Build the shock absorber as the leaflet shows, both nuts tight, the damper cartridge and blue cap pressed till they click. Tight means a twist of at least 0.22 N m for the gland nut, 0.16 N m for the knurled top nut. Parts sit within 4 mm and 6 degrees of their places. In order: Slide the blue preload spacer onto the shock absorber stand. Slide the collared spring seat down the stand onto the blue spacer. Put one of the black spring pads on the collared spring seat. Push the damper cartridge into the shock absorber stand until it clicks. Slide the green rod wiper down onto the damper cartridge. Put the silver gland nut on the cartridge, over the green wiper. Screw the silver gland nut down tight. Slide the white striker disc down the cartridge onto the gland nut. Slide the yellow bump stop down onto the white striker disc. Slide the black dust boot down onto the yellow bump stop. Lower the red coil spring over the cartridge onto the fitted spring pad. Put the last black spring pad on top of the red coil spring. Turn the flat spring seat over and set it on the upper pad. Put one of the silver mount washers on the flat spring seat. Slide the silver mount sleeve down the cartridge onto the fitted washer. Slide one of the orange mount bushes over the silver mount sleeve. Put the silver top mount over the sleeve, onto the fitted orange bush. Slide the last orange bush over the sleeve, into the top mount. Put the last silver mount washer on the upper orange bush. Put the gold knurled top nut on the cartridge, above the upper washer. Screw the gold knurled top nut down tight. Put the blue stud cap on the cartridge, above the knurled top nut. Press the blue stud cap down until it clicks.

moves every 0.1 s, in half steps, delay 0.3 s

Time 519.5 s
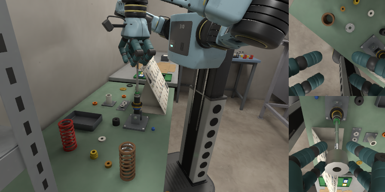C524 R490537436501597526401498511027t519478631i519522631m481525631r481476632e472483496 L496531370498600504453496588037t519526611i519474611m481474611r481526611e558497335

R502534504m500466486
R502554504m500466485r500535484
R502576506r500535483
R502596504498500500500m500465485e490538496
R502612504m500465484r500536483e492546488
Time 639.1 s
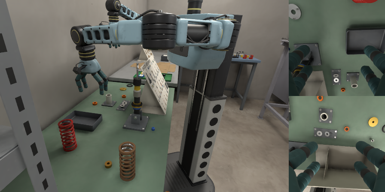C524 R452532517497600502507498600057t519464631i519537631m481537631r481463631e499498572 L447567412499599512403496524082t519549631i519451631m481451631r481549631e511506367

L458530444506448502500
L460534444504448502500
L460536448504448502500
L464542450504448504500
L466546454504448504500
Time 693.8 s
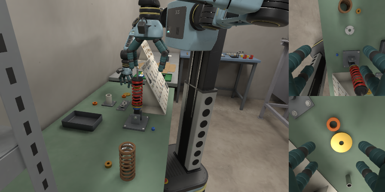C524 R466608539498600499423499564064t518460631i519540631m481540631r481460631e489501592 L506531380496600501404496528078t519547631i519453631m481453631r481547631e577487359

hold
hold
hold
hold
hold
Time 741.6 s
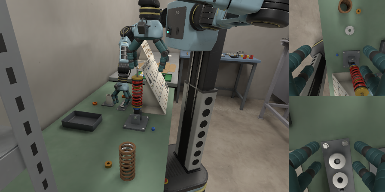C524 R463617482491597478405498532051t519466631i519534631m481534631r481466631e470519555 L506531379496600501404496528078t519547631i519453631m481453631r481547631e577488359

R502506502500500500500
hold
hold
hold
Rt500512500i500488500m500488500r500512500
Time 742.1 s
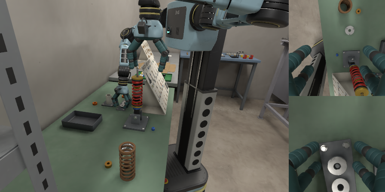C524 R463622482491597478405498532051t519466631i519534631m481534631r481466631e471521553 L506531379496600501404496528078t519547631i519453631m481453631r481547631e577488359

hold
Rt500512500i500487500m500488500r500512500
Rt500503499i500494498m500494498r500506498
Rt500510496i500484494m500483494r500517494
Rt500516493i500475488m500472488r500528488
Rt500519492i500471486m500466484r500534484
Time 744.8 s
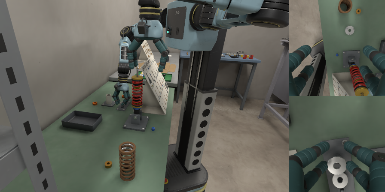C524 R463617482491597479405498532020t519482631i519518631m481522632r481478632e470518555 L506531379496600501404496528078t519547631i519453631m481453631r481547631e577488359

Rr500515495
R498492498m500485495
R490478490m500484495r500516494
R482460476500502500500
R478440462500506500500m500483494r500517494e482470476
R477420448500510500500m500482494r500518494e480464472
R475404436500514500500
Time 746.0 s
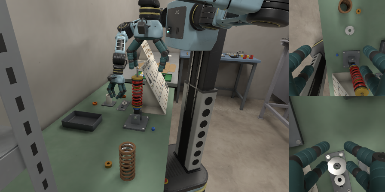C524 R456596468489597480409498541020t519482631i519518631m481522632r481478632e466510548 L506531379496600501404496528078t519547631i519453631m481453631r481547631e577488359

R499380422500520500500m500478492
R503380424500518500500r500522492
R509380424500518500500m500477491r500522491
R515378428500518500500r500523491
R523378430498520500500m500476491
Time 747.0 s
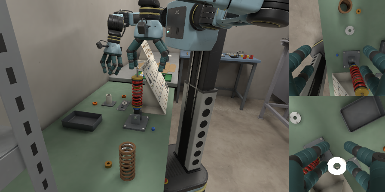C524 R460550439484597483423498563020t519482631i519518631m481522632r481479632e464492524 L506532379496600501404496528078t519547631i519453631m481453631r481547631e577488359

R616460513500516500500
R604482527500514500500r500527489
R586498531500512500500m500472488e504490490
R562504527500510500500r500528488e502490496
Rm500471488
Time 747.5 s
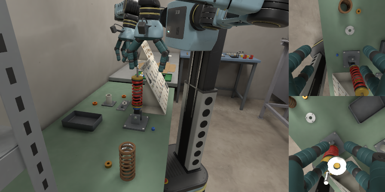C524 R478537436482597485430498572020t519482631i519518631m481522632r481479632e466486518 L506532379496600501404496528078t519547631i519453631m481453631r481547631e577488359

hold
Rm500470487r500529487
Rr500530487
Rm500469486
Rr500531486
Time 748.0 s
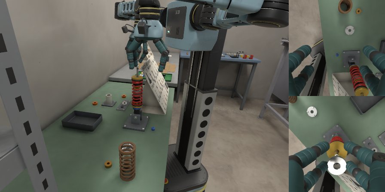C524 R487537440481597486434498575020t519482631i519518631m481521632r481479632e466484517 L506532379496600501404496528078t519547631i519453631m481453631r481547631e577488359

R502502502
R502508502m500468485
R502512502r500532485
R500514502m500467485
R500514502r500533485
R502512502m500467484r500533484
R502510502m500466484r500534484
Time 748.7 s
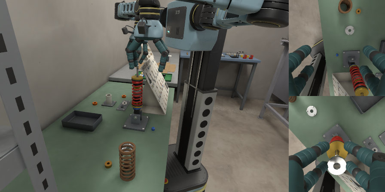C524 R488539440481597486434498575020t519482631i519518631m481521632r481479632e466484516 L506531379496600501404496528078t519547631i519453631m481453631r481547631e577488359

Rm500466483
Rm500465483r500534483
Rr500535483
Rm500465482
Rm500464482r500536482
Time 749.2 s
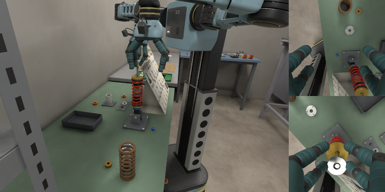C524 R487541440481597486434498575020t519482631i519518631m481521632r481479632e466485516 L506531379496600501404496528078t519547631i519453631m481453631r481547631e577488359

hold
R502510502m500464481
R502530504m500463481r500537481
R502552504
R500568504m500463480
R500570502m500462480r500538480
R500560504
R502540504m500462479
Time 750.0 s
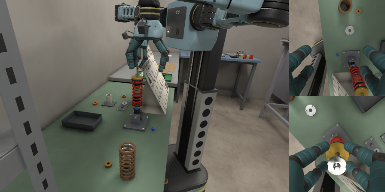C524 R488546440481597486434498575020t519482631i519518631m481521632r481479632e466489516 L506531379496600501404496528078t519547631i519453631m481453631r481547631e577488359

R502524504
Rt500488500i500513500m500472485r500528485
Rt500485500i500515500m500476487r500524487
Rm500478488r500522488
Rt500495500m500480489r500520489
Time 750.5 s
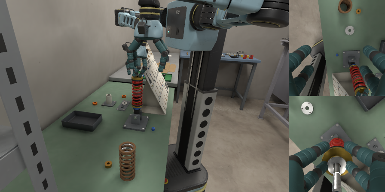C524 R487556440481597486434498575021t519481631i519519631m481521632r481479632e466492516 L506531379496600501404496528078t519547631i519453631m481453631r481547631e577488359

Rm500482491r500518491
Rm500484492r500516492
Rm500486494r500514494
Rm500487495r500513495
Rm500489497r500511497
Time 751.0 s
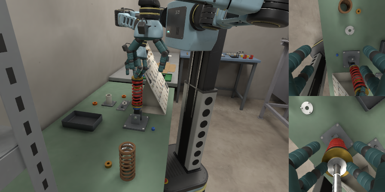C524 R487556440481597486434498575050t519467631i519533631m481522629r481478629e466492516 L506532379496600501404496528078t519547631i519453631m481453631r481547631e577488359

Rm500491498r500509498
Rm500493499r500507499
Rm500495499r500505499
Rm500497500r500503500
Rm500499500r500501500
Rm500501501r500500501
Rm500502501r500498501
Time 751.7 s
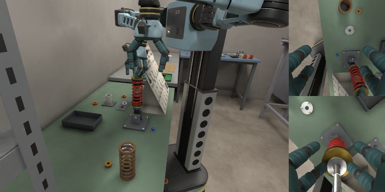C524 R487556440481597486434498575050t519467631i519533631m481523629r481477629e466492516 L506531379496600501404496528078t519547631i519453631m481453631r481547631e577488359

Rm500504501r500496501
Rm500505501r500495501
Rm500507501r500493501
Rm500507501r500493501
Rm500507501
Rm500504500r500497500
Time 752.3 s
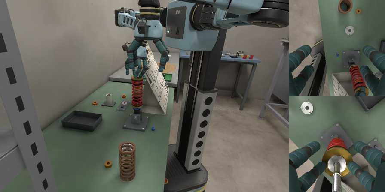C524 R487556440481597486434498575050t519467631i519533631m481526630r481473630e466492516 L506531379496600501404496528078t519547631i519453631m481453631r481547631e577488359

Rm500502500
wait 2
R490482500
R476464498t500505500i500495500m500495500r500505500
R454442499502502498500
R436428509504506496500t500505500i500495500m500495500r500505500
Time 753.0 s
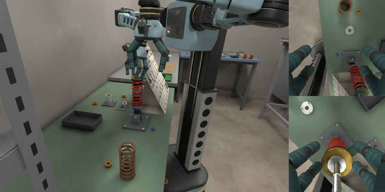C524 R487556440481597486434498575050t519467631i519533631m481533631r481467631e466492516 L506531379496600501404496528078t519547631i519453631m481453631r481547631e577488359

R418428531504508494500t500504500i500495500m500495500r500505500
R407436557506510492500t500504499i500494499m500495499r500505499
R407458587506512492500t500510497i500485496m500485496r500515496
R413480609506512492500t500504499i500495499m500495499r500505499
R424500623506514492500t500498501i500503501m500502501r500497501
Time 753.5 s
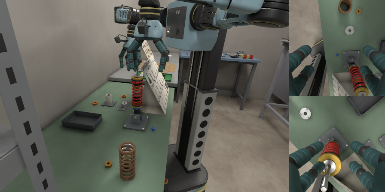C524 R478546441482598488436498577039t519473631i519528631m481528631r481473631e465488520 L506532379496600501404496528078t519547631i519453631m481453631r481547631e577488359

R434516629508514490500
R444532633508514490500
R450542635508512490500
R456552639508512490500
R460556642508512490500
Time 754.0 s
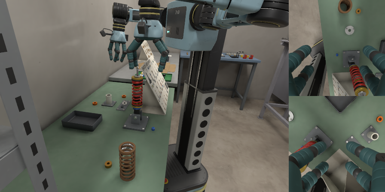C524 R462542461487599492442499582031t519476631i519523631m481523630r481477630e462487540 L506531379496600501404496528078t519547631i519453631m481453631r481547631e577488359

R468562640508514490500
R474564636508514490500
R482568634506514490500
R488570632506512490500
R492574632506512490500
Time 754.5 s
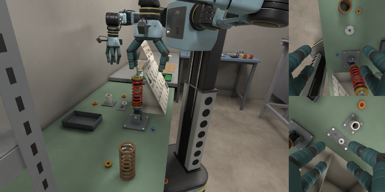C524 R452552487494600498449499586033t519475631i519525631m481524631r481475631e467492563 L506531379496600501404496528078t519547631i519453631m481453631r481547631e577488359

R496574632506512490500
R500578632506512490500
R506580632506514490500
R512584628506514490500
R518586626506514490500
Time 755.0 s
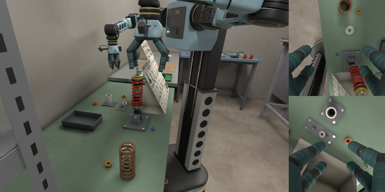C524 R450568516502600502458499591034t519475631i519525631m481524631r481475631e480496584 L506531379496600501404496528078t519547631i519453631m481453631r481547631e577488359

R525586620506512490500
R533586618504512490500
R543586613504512490500
R553588609504512490500
R565588601504512490500
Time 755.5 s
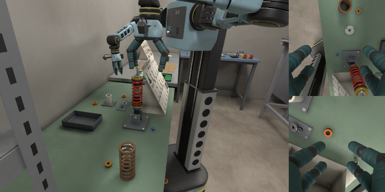C524 R452584541509599505466499594034t519475631i519525631m481524631r481475631e490498594 L506531379496600501404496528078t519547631i519453631m481453631r481547631e577488359

R575586593504512490500
R583580581504512490500
R585572567502512490500
R579558549502510492500
R568544533502508494500
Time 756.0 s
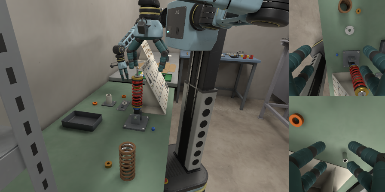C524 R462600559516598506473499596034t519475631i519525631m481524631r481475631e496499598 L505531380496600501404496528078t519547631i519453631m481453631r481547631e577488359

R546528519
R526514508
hold
hold
hold
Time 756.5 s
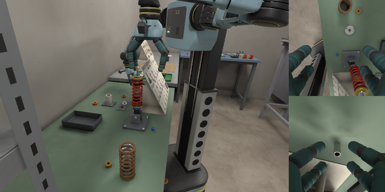C524 R477612569522597506479499598034t519475631i519525631m481524631r481475631e499500599 L506531380496600501404496528078t519547631i519453631m481453631r481547631e577488359

hold
hold
hold
R502500498
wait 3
R500512500
R500526500e480510488
R502538500
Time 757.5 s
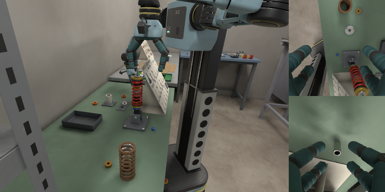C524 R478613569522597506480498598034t519475631i519525631m481524631r481475631e500500599 L505531380496600501404496528078t519547631i519453631m481453631r481547631e577488359

R502544500
R502540502500500500500
R502532502
R502520502
hold
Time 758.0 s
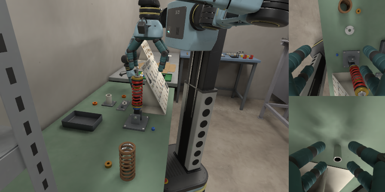C524 R478618569523597506480498598034t519475631i519525631m481524631r481475631e496502597 L505531380496600501404496528078t519547631i519453631m481453631r481547631e577488359

R502504500
hold
hold
Rt500506500i500494500m500494500r500505500
Rt500512500i500488500m500488500r500511500
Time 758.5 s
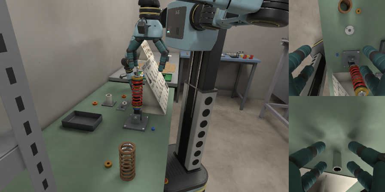C524 R478622569523597506480499598034t519475631i519525631m481524631r481475631e494505595 L505531380496600501404496528078t519547631i519453631m481453631r481547631e577488359

Rt500512500i500488500m500488500r500512500
Rt500505500i500495500m500495500r500510500
Rt500504500i500495500m500495500r500505500
Rt500502499i500496498m500495498r500503498
Rt500508497i500488495m500486495r500512495
Rt500512494i500481490m500478489r500521490
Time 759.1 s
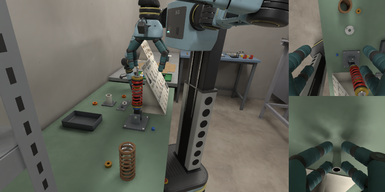C524 R478622569523597506480499598011t519487631i519514631m481515631r481486631e494505595 L505531380496600501404496528078t519547631i519453631m481453631r481547631e577488359

Rt500512494i500482491m500477488r500523489
Rt500508496i500487493r500521489
Ri500488494m500479490r500521490
Ri500489494m500480490r500520490
hold
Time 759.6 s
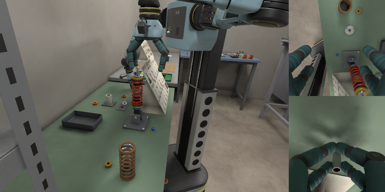C524 R478622569523597506480499598000t519494628i519505627m481513631r481487631e494505595 L505531380496600501404496528078t519547631i519453631m481453631r481547631e577488359

Rt500507497
hold
hold
hold
hold
Ri500489495r500519491
hold
Rt500507497
Rm500481491
Ri500490495
Rt500506497
hold
Rr500518491
hold
Rm500482491
hold
Rm500481491r500519491
Rt500507497
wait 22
R502498500
R502494500
R500488500
R500482500
R500474498
R502468500
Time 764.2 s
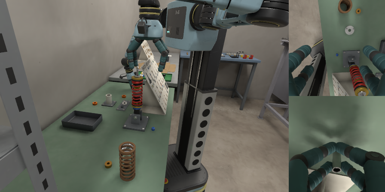C524 R478622569523597506480498598000t519493629i519505628m481513631r481487631e494504595 L505531380496600501404496528078t519547631i519453631m481453631r481547631e577488359

R502474500
R502484500
hold
hold
hold
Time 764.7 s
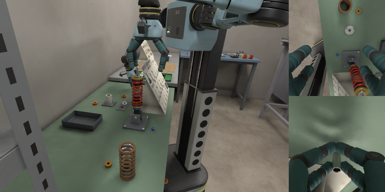C524 R478617569522597506480498598000t519493629i519505628m481513631r481487631e497502597 L506531380496600501404496528078t519547631i519453631m481453631r481547631e577488359

R490486494
R478468486
R466444468500504500500
R461426450500506500500
R463408432500510500500
R467396418500512500500
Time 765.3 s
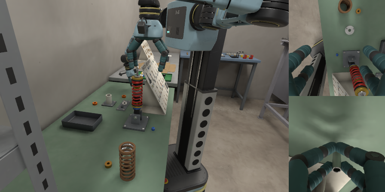C524 R476614568523597506480499598000t519493629i519505628m481513631r481487631e497501598 L505531380496600501404496528078t519547631i519453631m481453631r481547631e577488359

R475388406500514500500
R485386398500514500500
R493388392500516498500
R499390390500516498500
R503394386500516498500
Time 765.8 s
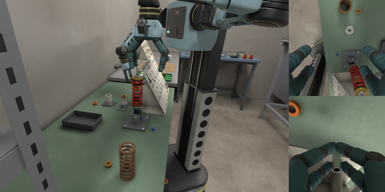C524 R469598555522597505486498599000t519493629i519505628m481513631r481487631e497498598 L505531380496600501404496528078t519547631i519453631m481453631r481547631e577488359

R507396384500514498500e446490463
R511398382500514498500e439488453
R513400382500514500500e437484449
R517402382500516500500
R521404382498516500500
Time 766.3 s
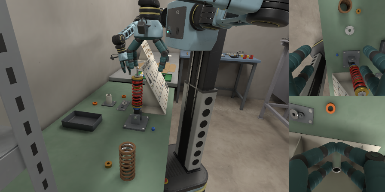C524 R469576534523597503496498600000t519493629i519505628m481513631r481487631e491497594 L505531379496600501404496528078t519547631i519453631m481453631r481547631e577488359

R525408382498516498500
R527410382498514498500
R529414380500514498500
R532416376500514500500e439470397 Le498500500
R536420372498514500500e445466387
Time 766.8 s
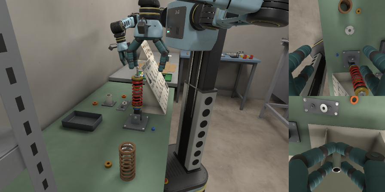C524 R472557511523597500507498600000t519493629i519505628m481513631r481487631e478494583 L505531379496600501404496528078t519547631i519453631m481453631r481547631e577487359

R538424370498516500500
R538428368498516498500
R538434366498516498500
R540440362498514500500
R542452360498514500500
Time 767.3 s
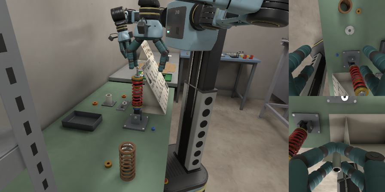C524 R478540483523597498517498598000t519493629i519505628m481513631r481487631e465487558 L505531379496600501404496528078t519547631i519453631m481453631r481547631e577488359

R540472366498514500500
R537494378498514500500
R529516406496512500500
R519530436496510500500
R508530466
